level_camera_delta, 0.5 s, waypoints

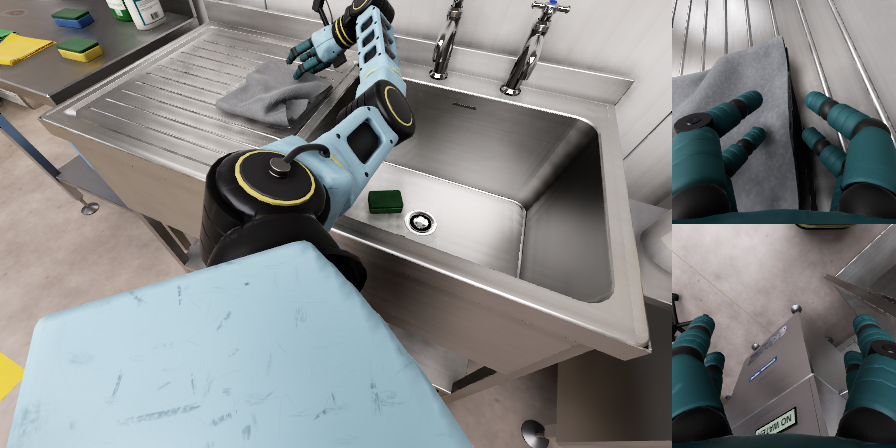R 426 269 -177, 0 100 0, -34 0 94, 112, tips 19 -66 131, 19 66 131, -19 66 131, -19 -66 131. L -87 365 759, -72 62 30, 56 26 79, 35, tips 18 25 131, 19 -26 131, -19 -25 131, -19 25 131. Camera 1302, 0 80 59, 100 0 0

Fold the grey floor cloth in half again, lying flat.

Rt500500500i500500500m500500500r500500500 L500511499500500500501t500500500i500500500m500500501r500500500
